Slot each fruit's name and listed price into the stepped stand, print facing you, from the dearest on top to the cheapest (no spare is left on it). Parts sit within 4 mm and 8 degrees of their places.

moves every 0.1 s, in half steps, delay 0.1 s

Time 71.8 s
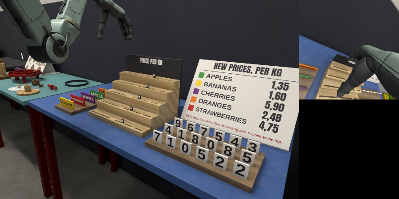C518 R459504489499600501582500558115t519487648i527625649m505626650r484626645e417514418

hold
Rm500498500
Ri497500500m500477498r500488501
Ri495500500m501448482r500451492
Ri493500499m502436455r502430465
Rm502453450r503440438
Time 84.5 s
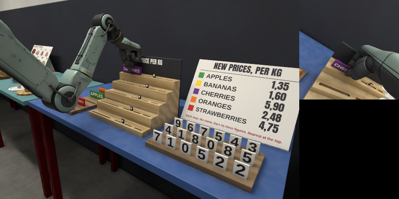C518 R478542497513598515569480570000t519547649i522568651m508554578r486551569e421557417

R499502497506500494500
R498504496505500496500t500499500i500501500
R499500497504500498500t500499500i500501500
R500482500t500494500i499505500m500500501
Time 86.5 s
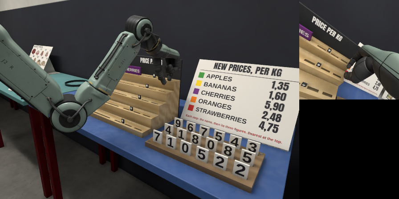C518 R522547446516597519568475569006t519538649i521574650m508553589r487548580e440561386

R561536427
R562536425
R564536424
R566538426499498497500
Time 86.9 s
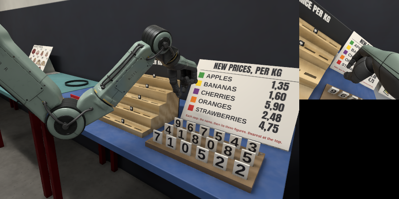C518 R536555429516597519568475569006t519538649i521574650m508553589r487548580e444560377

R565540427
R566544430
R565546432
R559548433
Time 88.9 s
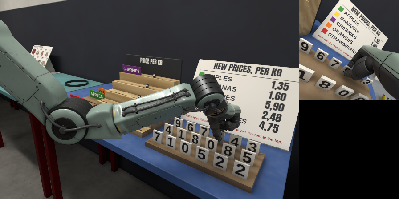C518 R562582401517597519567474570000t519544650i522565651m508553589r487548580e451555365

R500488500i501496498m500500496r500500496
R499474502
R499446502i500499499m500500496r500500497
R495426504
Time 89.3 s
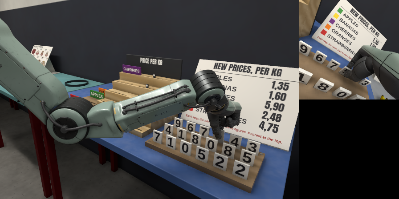C518 R562576401517597519567474570000t519541649i523562650m508553585r487548575e452554365

R488414512i500500499m500500497r500501497
R478412524
R465418542499500502500
R454428556
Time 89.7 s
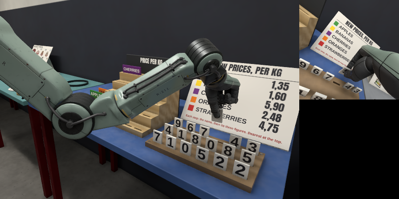C518 R557557406518597519567474570000t519541649i523562650m508553582r487549573e455552367

R447440564
R445446567501502503500
R442452572
R440456576
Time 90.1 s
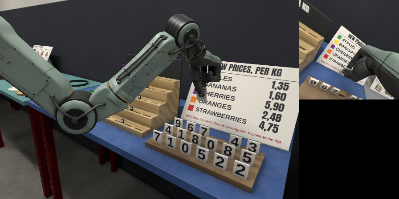C518 R545545421517597519568475569000t519541649i523562650m508553582r487549572e453553375

R442460577499500502500
R443464578
R442466580499500502500
R440466580
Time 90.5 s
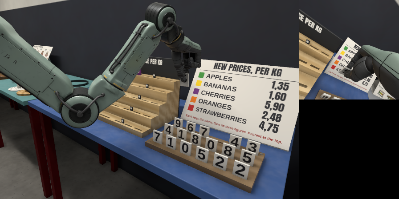C518 R532536438517597518568476569000t519541649i523562650m508553582r487549572e450553386

R437468581
R436472583501500503500t502508498i500501499m500500499
R434474582
R434476582
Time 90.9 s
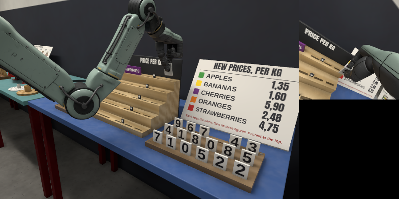C518 R517530457516597518569476568000t520542649i523562650m508553581r487549572e447552398

R436482583499502502500
R439490582
R448500571
R459512552
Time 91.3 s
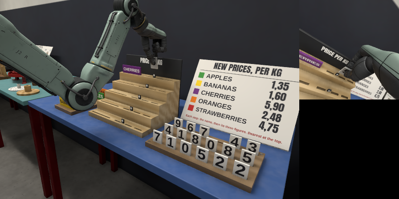C518 R504528474515597517570477568000t520542649i523562650m508553581r487549572e440550410

R477528530
R493540512
R498532503
R500516500
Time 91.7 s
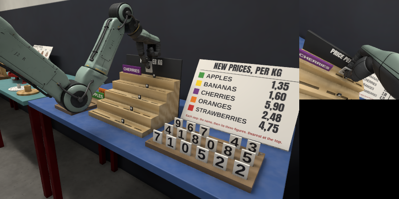C518 R501535478515597517570477568000t520542649i523562650m508553581r487549572e435554409

R500506500
hold
hold
R502510501497502505500
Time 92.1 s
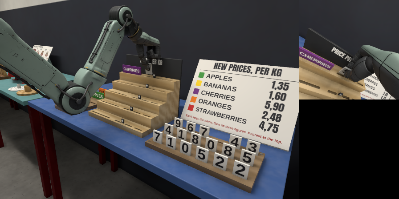C518 R501535478515597517570477568000t520542649i523562650m508553581r487549572e435555409

R504518505493504508500
R504520505494502506500
R502518504
R502520501502500497500
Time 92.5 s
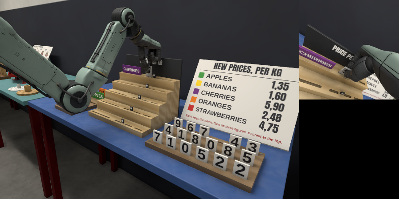C518 R501540479511598514572483568000t520542649i523562650m508553581r487549572e435554410

R502520501507500492500
R500514500510500492500
R498512499509500494500
hold
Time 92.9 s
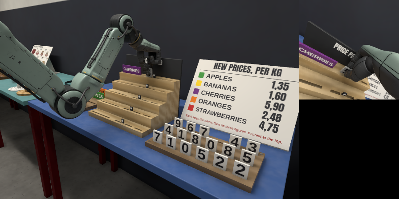C518 R501542480516597519571475566000t520542649i522563650m508553581r487549572e431558406

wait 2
R501508498t501504499
R499510497t501500500i500501500
R499510497t500499500
R499508495t500499500i500501500
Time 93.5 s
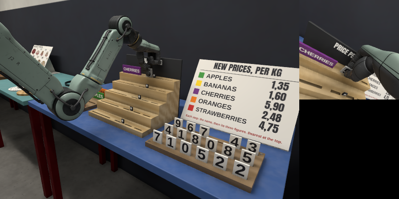C518 R501543479517597520570474566000t520541649i522564651m508553581r487549572e431559406

Rt500499500i500502501
R496500495t500499500
R496484495t500495500i499506500
R499468495t500493499i498512498m500500504r500499504
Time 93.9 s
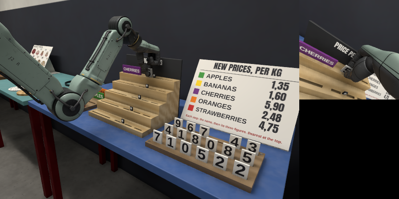C518 R501542479516597520570475566001t519539649i522567652m508553581r487549572e431559406

R506456487t500495499i498514497m500500506r500499505
R516460474t500499500i498511498m500500507r500499505
R531482449t500502500i500502500m500500503r500500503
R542508423500498500500t500503500i500496501m500500502r500500502
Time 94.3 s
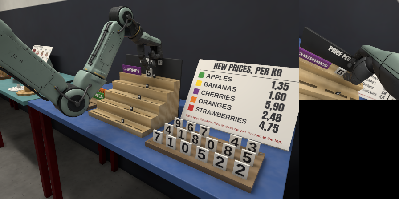C518 R504535472517597520570474566011t519535649i520579650m508553588r487548578e436556405

R545528415t500503500m500500502
R543540418498498499500i500497500r500500501
R542550423
R544554424500498500500
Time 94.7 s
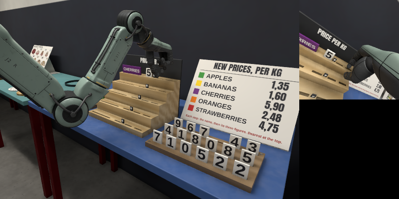C518 R514543454517597519569474568006t519538649i521574650m508552590r487548579e437560392

R542556423500498500500
R540558426498498499500
R539564432
R537570436
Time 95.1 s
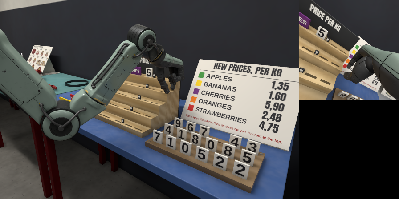C518 R523556438517597519568475569006t519538649i521574650m508552590r487548579e435565381

R534576441500498500500
R528582449
R517580464498500499500
R508572479
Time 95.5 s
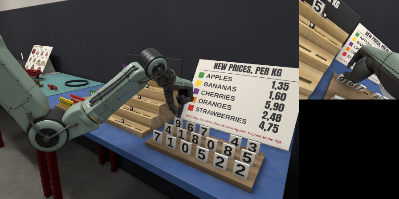C518 R530574427516597519567475570006t519538649i521574650m508552590r487548579e430568374

R502556492
R501536498
R501516498
R500504500
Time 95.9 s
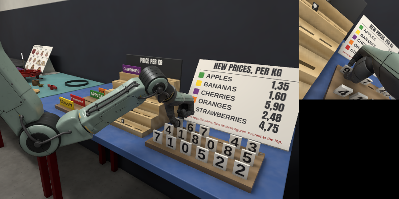C518 R530583425517597519567475570006t519538649i521574650m508552590r487548579e427570373

hold
hold
R502500501t500502500i500498500
R502502501t500505500i501495500
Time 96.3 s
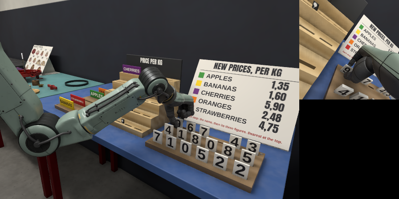C518 R530583426517597519567475570005t520539649i521574650m508552590r487548579e427570373

R502502501i501495500
Rt500505500i501495500
Rt500505500i500495500
Rt500505500i500495500
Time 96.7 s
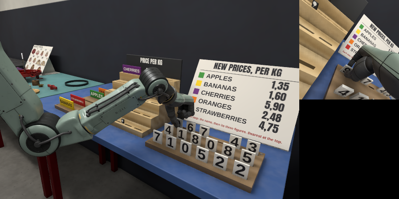C518 R530583426517597519567475570000t520544649i522568651m508552590r487548579e427570373

Rt500501500i500498500
R500498500t500504498i501495498m500500498r500500499
R500488500m500499496r500500497
R502474501t500507498i501494498r500500496
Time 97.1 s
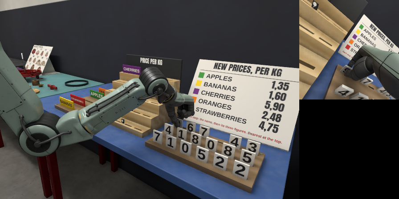C518 R530582426517597519567475570000t519545649i522566650m508552588r487548578e427570373

R500454504m500500496
R496436507t501507499m500500497r500500497
R497418512m500500497r500501497
R495408520m500501497
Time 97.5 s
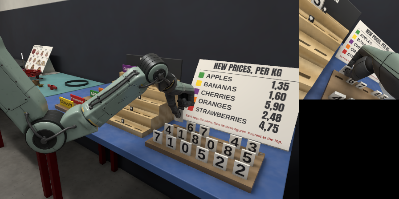C518 R530568427517597519567475570000t519546649i522566650m508552583r487549574e433567375

R488408532
R481410542499502502500
R475414553
R471420560
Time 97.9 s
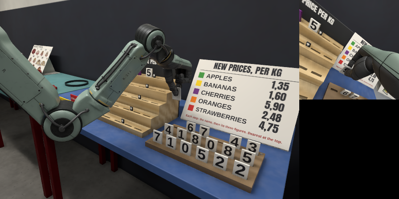C518 R526548436517597518568475569000t519546649i522567650m508553581r487549573e441561382

R470430566499502502500
R468438572
R466446580501500503500
R464456586501500503500
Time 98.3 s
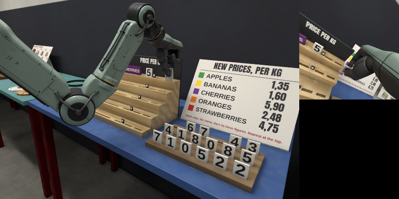C518 R519534452516597518569476568000t519546649i522567650m508553581r487549573e445554395

R468476584499502502500
R473496572
R483516551
R493528526
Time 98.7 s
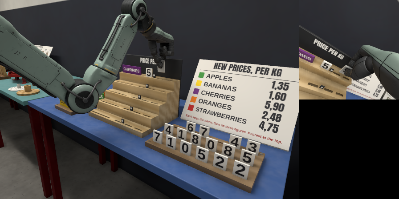C518 R513532468515597517570478568000t519546649i522567650m508553581r487549573e443551404

R498524508
R497514501
R500506500
hold
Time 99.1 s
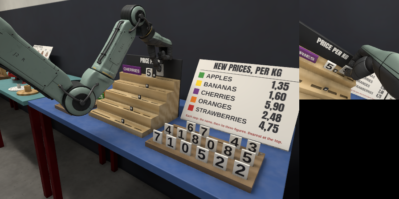C518 R513536469515597517570477568000t519546649i522567650m508553581r487549573e441553404

hold
hold
R499510497499502502500
R499518497497504505500
R500518500
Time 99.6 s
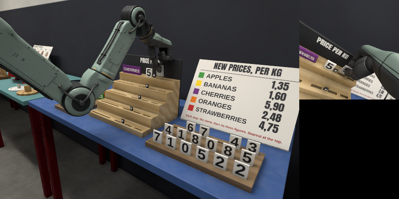C518 R513538469514598516571478567000t519546649i522567650m508553581r487549573e440554403

R502514501499500502500
R502516501496500502500
R502516501495500504500
R501512503496500502500
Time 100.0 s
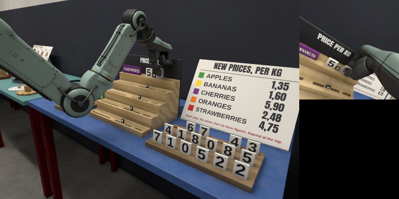C518 R513541469512598514572482567000t519546649i522567650m508553581r487549573e440554403

R501508503497500501500
hold
hold
R500504500502500501500t501503499i501497499
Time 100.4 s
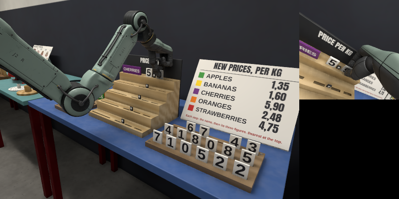C518 R513542469511599512572483568000t519546649i522567651m508553581r487549573e440554404

R498506499504500498500t500499500i500499500
R498506496506500494500i500501500
R498504496509500494500t500499500
R498502496508500495500t500499500i500501499
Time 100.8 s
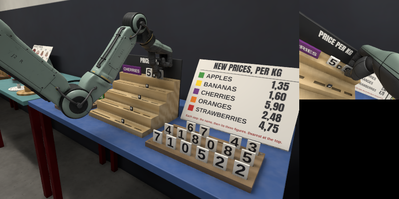C518 R513543469514598516571479567000t519545649i522568651m508553581r487549573e438557401

R499496497506500494500t500498500
R498480499t500495500i499504499
R499464497t500493500i499507500m500499504r500499503
R506456483t500495500i499506500m500498505r500499505
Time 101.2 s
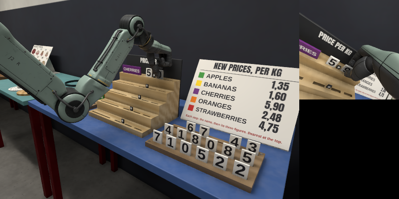C518 R512540469517597519570474566001t519542649i521571650m508553581r487549573e438556401

R516462463i500502500r500499505
R531480437m500500503r500500504
R544496417500498500500m500500503
R546510409i500499500
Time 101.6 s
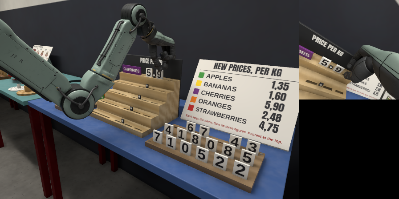C518 R517534458517597519570474566006t519538649i521575650m508551587r487548579e444554396

R542520408m499501502
R542526408
R542532408498498499500
R540540412
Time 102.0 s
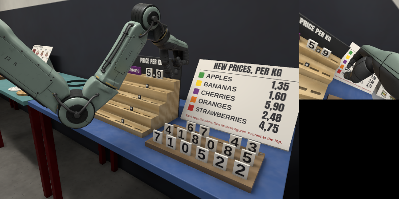C518 R527539438517597520569474567006t519538649i521574650m508552589r487548579e446557383

R536544414
R536544414
R537546415500498500500
R538546418
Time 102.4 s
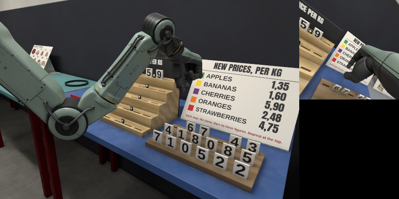C518 R535548418517597520569474568006t519538649i521574650m508552589r487548579e446559372

R539548421498500499500
R539552423498500499500
R539556423
R538562425498500499500
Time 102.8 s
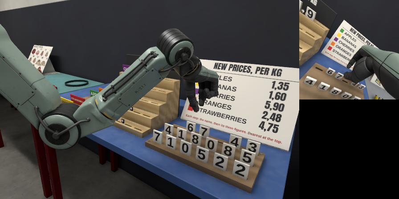C518 R543558402517597519568474569006t519538649i521574650m508552589r487548579e446560366

R532568433
R522572452
R511570474
R503554490
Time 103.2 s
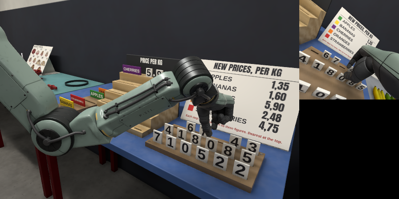C518 R551575387517597519568475569006t519538649i521574650m508552589r487548579e444561359

R502534501
R501516503
hold
R499500502500498500500
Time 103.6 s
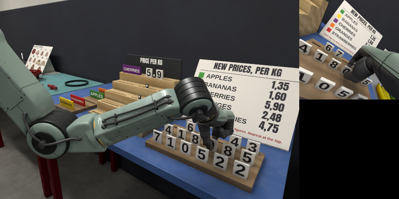C518 R551582387517597519568475569006t519538649i521574650m508552589r487548579e443562359

hold
hold
R499502497t500503499i500499500
R498504496t500507499i500496500
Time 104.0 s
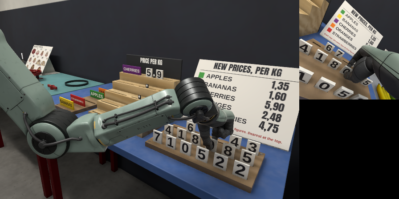C518 R551582387517597519567475570005t519539649i521574650m508552589r487548579e443561359

R499504497t500506500
Ri500496500
R500500500t500503500i500496500
Rt500505500i500496500
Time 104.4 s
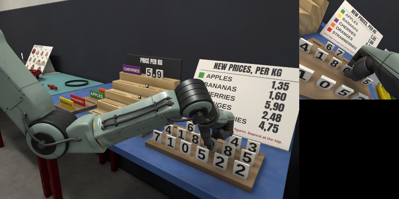C518 R551583387517597519567475570000t519544649i521569650m508552589r487548579e443562359

Rt500505500i500495500
R500498500t500502499i500498499
R502488501t501503498i501495498m500500497r500500497
R502474501m501500496r500500496
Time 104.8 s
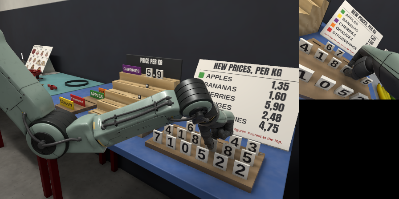C518 R551581387517597519567475570000t519546649i522568650m508553589r487548579e443561359

R499452502t501507499i501494499
R497432505m500500496r500500497
R494418522
R488414539m500500497r500501497
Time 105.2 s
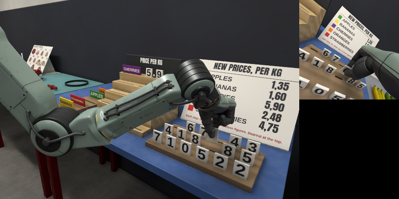C518 R550568389517597519567474570000t519546649i522567651m508553584r487549574e447559359

R483420555499502502500
R477428568
R471436578
R468442584
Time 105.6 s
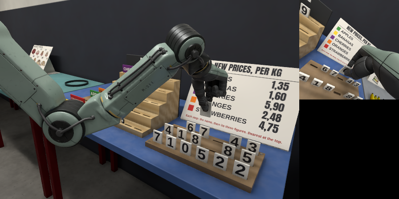C518 R545551403517597518568475569000t519546649i522567651m508553582r487549572e450556366

R467450585
R467456585499502502500
R467460585
R468462588
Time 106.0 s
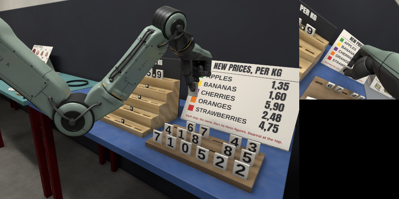C518 R538541422516597517569476568000t519546649i522567651m508553582r487549572e451554377

R467462590502500501500
R467464590
R463470592
R460478593499502502500
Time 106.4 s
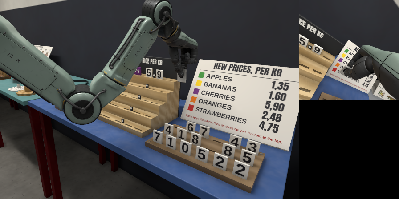C518 R530533443516597518569476568000t519546649i522567651m508553582r487549572e451551389

R462488587
R468496576
R480510553
R490520529
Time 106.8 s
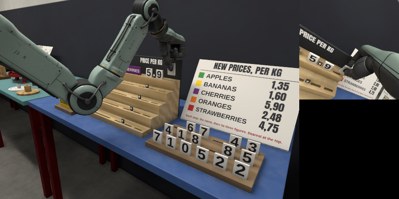C518 R523533459515597517570477568000t519546649i522567651m508553582r487549572e448550399

R495520511
R498512503
R500506500
hold
